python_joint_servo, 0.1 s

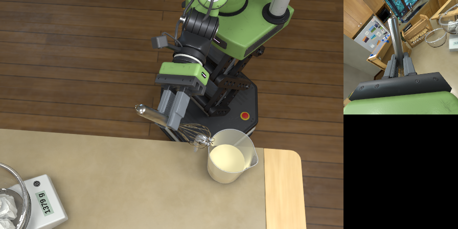R joints -63 29 -47 107 -16 -32 -140, 532 310 358, 85 51 -17, 38 -79 -48, 19. Torso joints 296. Camera 708 534 1002, -27 -32 -91, -76 65 0
arm.servo_j([-1.094, 0.509, -0.817, 1.870, -0.285, -0.554, -2.450])
arm.gripper.move(0.019)
torso.move(0.296)

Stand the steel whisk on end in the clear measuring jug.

arm.servo_j([-1.128, 0.491, -0.811, 1.939, -0.292, -0.689, -2.530])
arm.gripper.move(0.000)
